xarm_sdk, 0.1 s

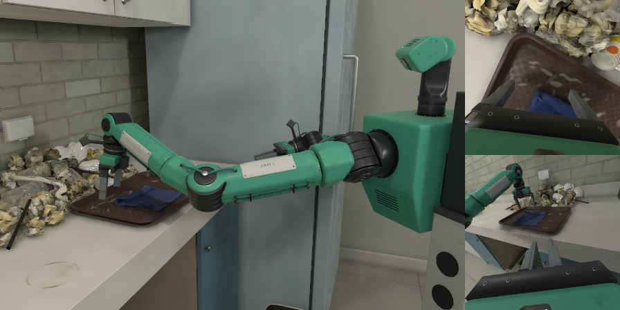R 473 322 104, 27 94 -23, 96 -27 0, 20. L 509 829 55, 9 16 -98, 87 -50 0, 109. Camera -737 995 481, 87 -41 -25, -43 -90 0
right.set_servo_cartesian([473.3, 321.8, 104.4, 179.5, -76.9, 74.5])
right.set_gripper_position(155)
left.set_servo_cartesian([509.5, 828.7, 55.3, 179.8, -10.5, 60.1])
left.set_gripper_position(841)

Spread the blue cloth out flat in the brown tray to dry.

right.set_servo_cartesian([473.1, 321.9, 104.4, 179.5, -76.9, 74.6])
left.set_servo_cartesian([511.0, 800.5, 61.5, 179.9, -8.7, 54.5])
left.set_gripper_position(850)
